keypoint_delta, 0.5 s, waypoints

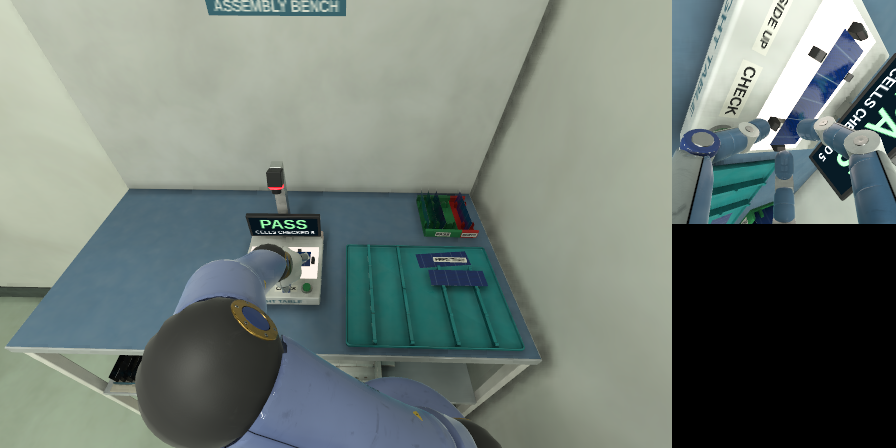R -119 643 469, 1 82 57, 1 -57 82, 28, tips 0 -23 147, 19 11 146, -19 11 147. Base. Head 0 46. Camera 737, 0 72 70, 100 0 0

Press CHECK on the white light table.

R471502518500498505500503498t500501500i500500501m500500500 B500500500
